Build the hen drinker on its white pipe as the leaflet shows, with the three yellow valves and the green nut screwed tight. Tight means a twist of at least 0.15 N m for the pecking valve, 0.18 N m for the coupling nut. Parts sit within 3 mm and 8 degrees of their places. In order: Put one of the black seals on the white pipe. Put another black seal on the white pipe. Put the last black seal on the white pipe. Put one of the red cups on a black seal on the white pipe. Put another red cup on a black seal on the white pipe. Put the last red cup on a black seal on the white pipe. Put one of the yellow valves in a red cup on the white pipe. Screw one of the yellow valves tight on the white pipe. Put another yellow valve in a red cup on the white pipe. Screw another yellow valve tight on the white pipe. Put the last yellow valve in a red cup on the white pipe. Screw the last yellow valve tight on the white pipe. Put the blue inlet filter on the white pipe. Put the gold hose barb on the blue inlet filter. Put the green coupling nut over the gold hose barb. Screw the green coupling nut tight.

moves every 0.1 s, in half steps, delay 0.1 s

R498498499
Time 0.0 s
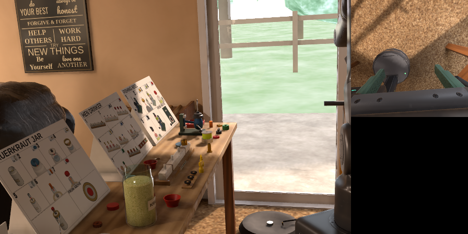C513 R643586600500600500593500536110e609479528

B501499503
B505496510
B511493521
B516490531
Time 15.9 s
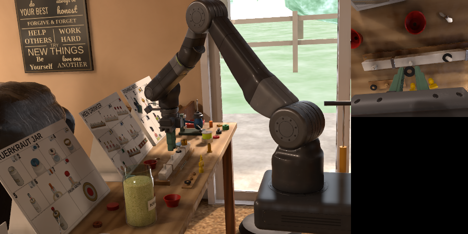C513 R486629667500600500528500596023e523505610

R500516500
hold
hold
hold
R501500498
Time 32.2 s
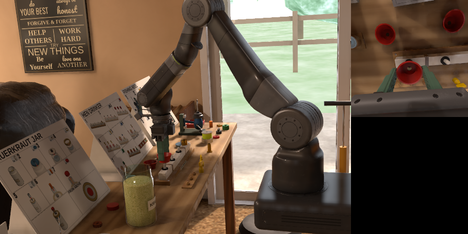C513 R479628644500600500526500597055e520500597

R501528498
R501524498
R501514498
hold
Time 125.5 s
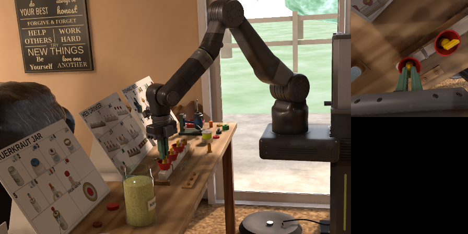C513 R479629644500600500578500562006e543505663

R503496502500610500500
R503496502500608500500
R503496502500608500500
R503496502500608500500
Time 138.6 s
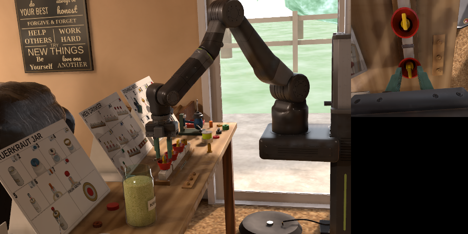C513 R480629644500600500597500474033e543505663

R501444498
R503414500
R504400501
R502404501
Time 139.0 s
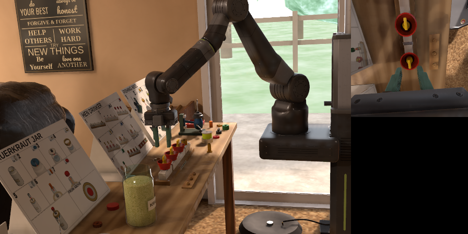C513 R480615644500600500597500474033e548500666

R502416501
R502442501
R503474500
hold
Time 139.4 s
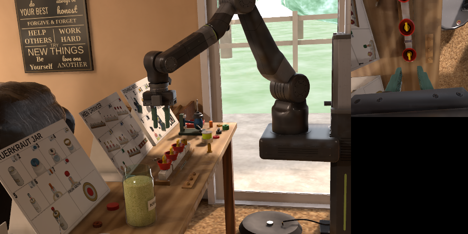C513 R480600644500600500597500474033e555494670

R502498501
hold
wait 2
B500504500
B499512500
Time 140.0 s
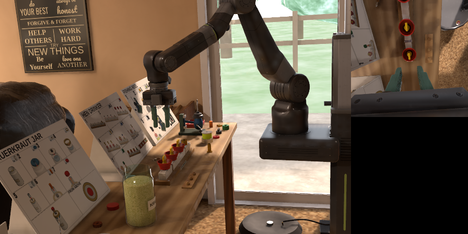C513 R480600644500600500597500474033e555494670

R501500498 B499521500
B499530500
B498538500
B497545500
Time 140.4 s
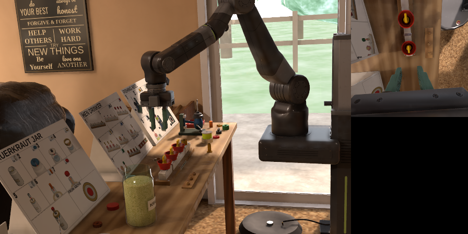C513 R477600636500600500597500474033e553494662

B497552500
B497557500
B497561500
B497564500
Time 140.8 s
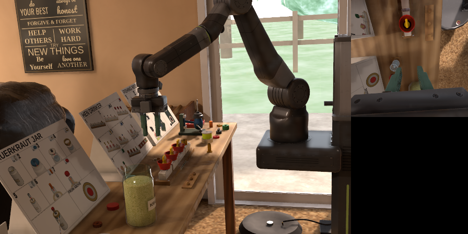C513 R471600614500600500597500474033e546494640

B496567500
B496568500
B496568500
B496567500
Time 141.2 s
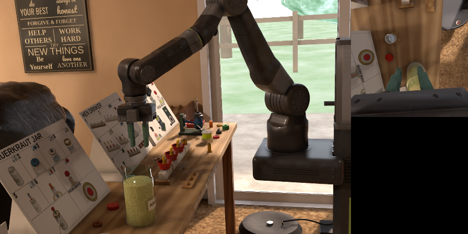C513 R463600586500600500597500474033e538494612

B497564500
B497561500
B497556500
B497550500
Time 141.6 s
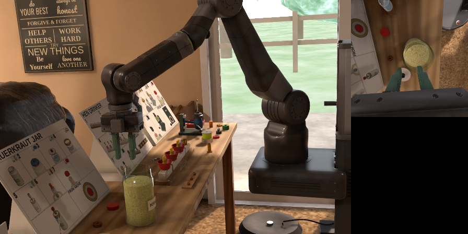C513 R455600558500600500597500474033e530494584

B498544501
B498537500
B498529500
B499520500
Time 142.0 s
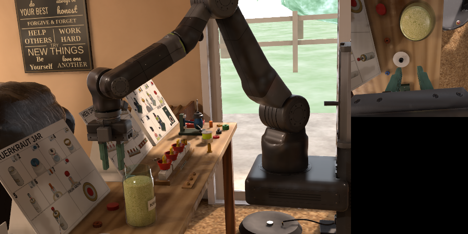C513 R450600539500600500597500474033e525494565

B500511500
hold
hold
hold
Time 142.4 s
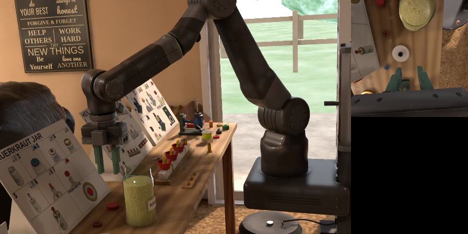C513 R448600533500600500597500474033e523494560

hold
R482518494500490500495
R460540489500480500500
R444558487500472500500
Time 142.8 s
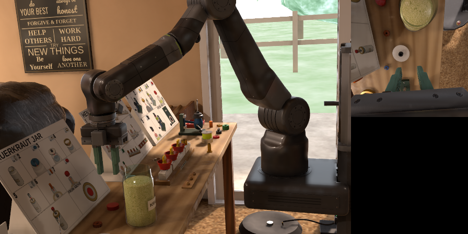C513 R446601533500600500597500477033e522495559

R434564484500466500505
R431566481499466502500
R432568480499466502500
R433568478499464502500
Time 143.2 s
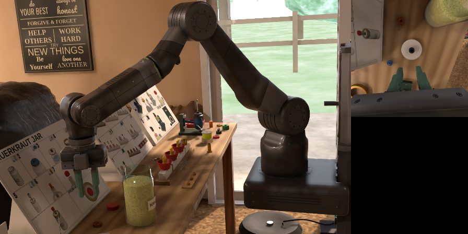C513 R432615529501600500600499501028e508509553

R435568476499466502500
R442560480499470502500
R451552484499474502500
R469544491500480503500
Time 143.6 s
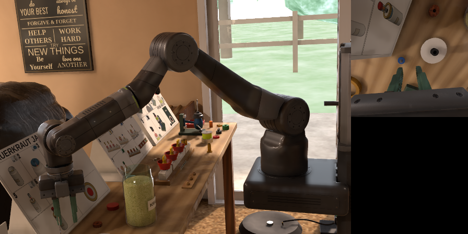C513 R417630524501600500597499526028e495527548

R485540496500486503500
R497522498
R500506500
R503498502500500500500
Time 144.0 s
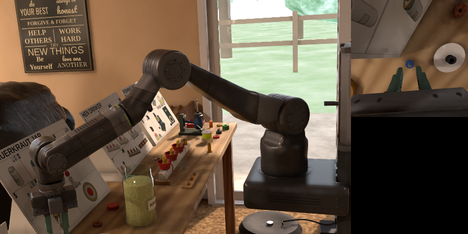C513 R412639522500600500593500537028e491536546

R503498502
hold
R502500501
R504516501
R504530501
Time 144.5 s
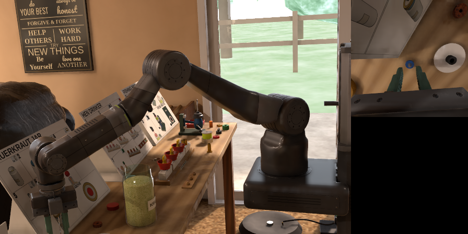C513 R412639522500600500593500537028e491536546

R503534502
R502526501
R503514502
hold
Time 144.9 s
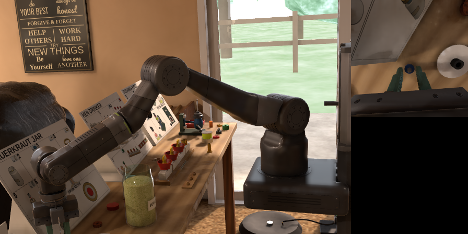C513 R413646523500600500593500537028e489540545

hold
R502498501500500500472
hold
hold
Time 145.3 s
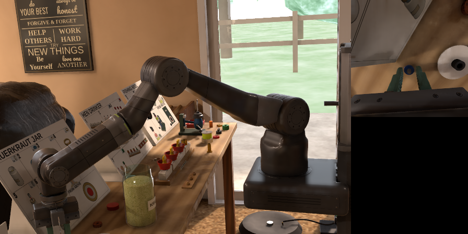C513 R413647523500600500593500537028e489540545

hold
hold
hold
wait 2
R505464507499496502500
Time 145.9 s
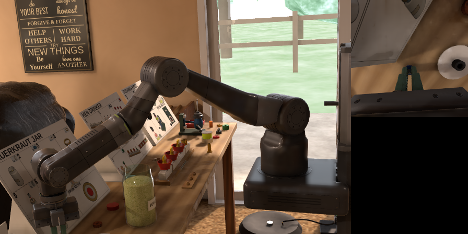C513 R413647523500600500593500537008e489540545

R512432517499494502500
R525424543500490500500
R535438568501488498500
R540452585500488500500
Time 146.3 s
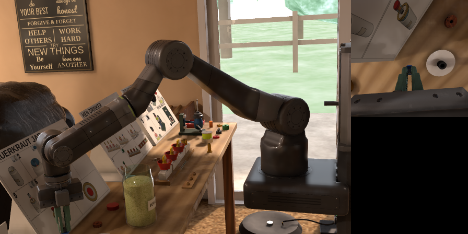C513 R416634529499600500591501542008e493530549

R543464590500488500500
R544470593501488498500
R542472592501488498500
R541472593500488500500
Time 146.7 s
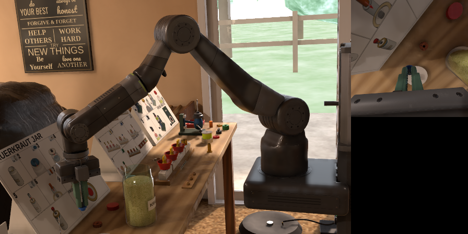C513 R425627549500600500586500550008e499514560

R543472595500488500500
R543472595501486498500
R541470593501486498500
R541470593500488500500
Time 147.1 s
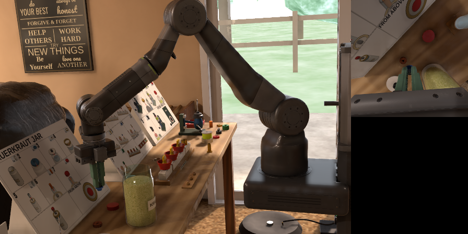C513 R434621570500600500581500559008e505504571

R543470595500488500500
R543472595501488498500
R543472595501488498500
R544474593502488501500
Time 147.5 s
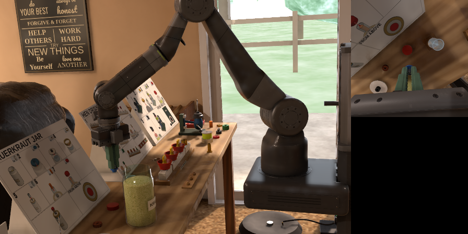C513 R444615591500600499575500566008e512496582

R544476593502488501500
R544482596501488498500
R543486597501488498500
R543490595500488500500
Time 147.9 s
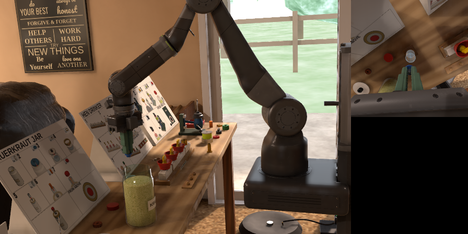C513 R453610612500600499568500573008e519490592

R544494593500488500500
R543500595503488500500
R541506596503488500500
R541508596500488500500
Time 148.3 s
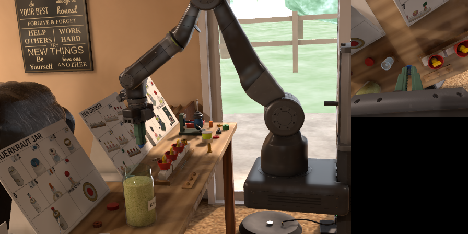C513 R462610633500600500561500579008e524488602

R543508597500488500500
R544512596503488500500
R545516594503488500500
R544514593500486500500
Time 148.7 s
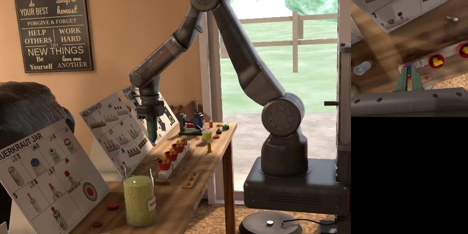C513 R472613654500600500553500585008e525489612

R544510593500488500500
R545510594501488498500
R545512594503488500500
R543514595502488501500
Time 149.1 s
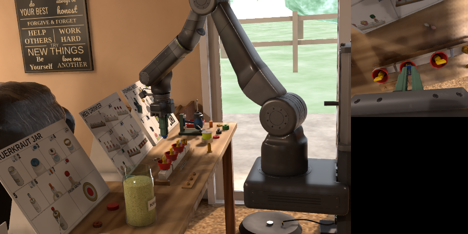C513 R481615675500600499544501590008e526492624

R540514595500488500500
R541514593501488498500
R541512593503488500500
R542512589502488501500
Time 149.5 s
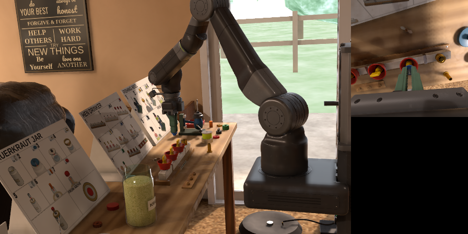C513 R491619697500600499536501593008e527497637

R540516582500488500500
R531518568501490498500
R522522550503494500500
R515526527502496501500
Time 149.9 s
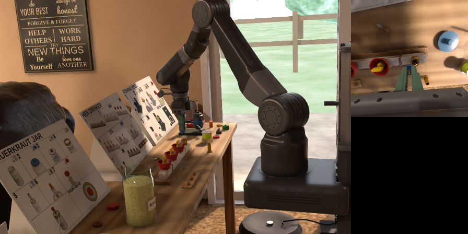C513 R498623714500600499528501596008e529504649

R507528511
R502518501
hold
hold
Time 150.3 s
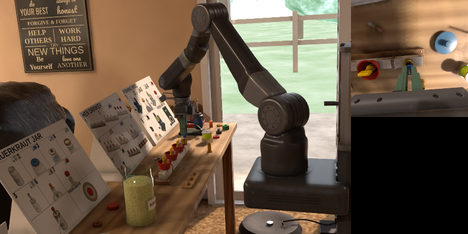C513 R499628717500600500527501596008e529507654

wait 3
R501498496
R501498493
R499498494
hold
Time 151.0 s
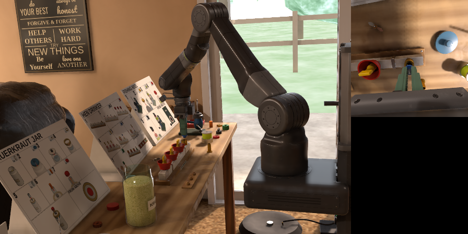C513 R499628716500600500527500596008e528507653

hold
R500508497
R498516499
R498520499
R501516498
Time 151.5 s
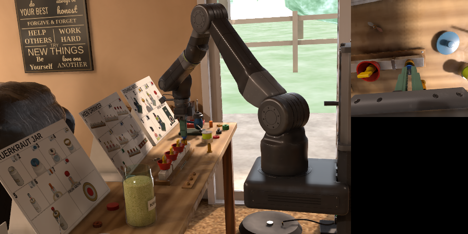C513 R499630716500600499527501596008e528508654

R502508497
hold
hold
R501500498501500498520
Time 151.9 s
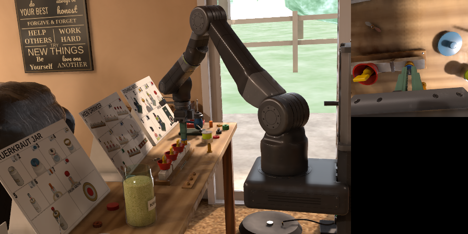C513 R499633716500600500527501596008e527510655

hold
hold
hold
hold
